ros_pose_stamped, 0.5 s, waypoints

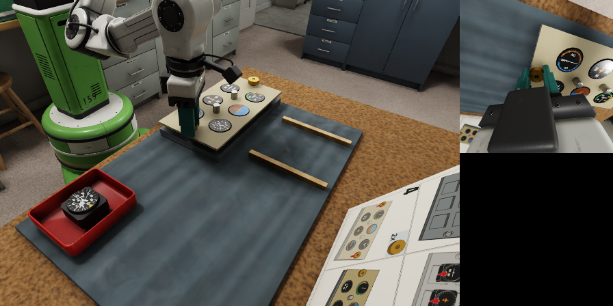R 732 -279 64, 0 0 -100, -38 92 0, 28. Camera 1037 -670 421, -35 66 -66, 87 50 4
pose: {position: {x: 0.7315, y: -0.2786, z: 0.0643}, orientation: {x: 0.194, y: -0.981, z: -0.002, w: 0.001}}
gripper: {position: 0.0283}

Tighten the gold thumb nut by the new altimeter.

pose: {position: {x: 0.7317, y: -0.2786, z: 0.0639}, orientation: {x: 0.195, y: -0.981, z: -0.003, w: 0.001}}
gripper: {position: 0.0443}
